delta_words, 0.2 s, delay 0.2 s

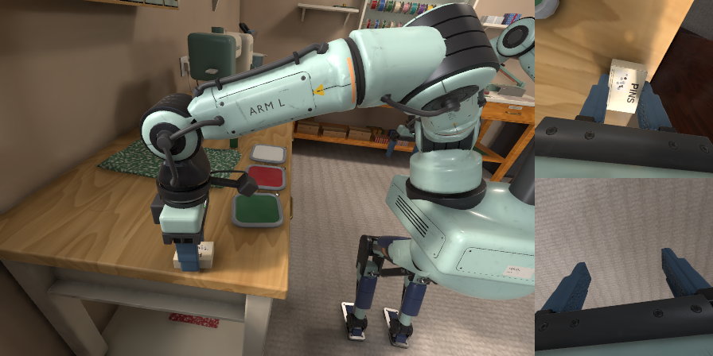R 612 433 918, 0 100 0, -100 0 10, 94. L -95 339 273, 0 100 1, 7 1 -100, 38. Camera 1118, 5 55 84, 100 -9 0

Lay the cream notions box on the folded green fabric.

R right 0 L left 21 up 43 away 67 cw 3 close 10
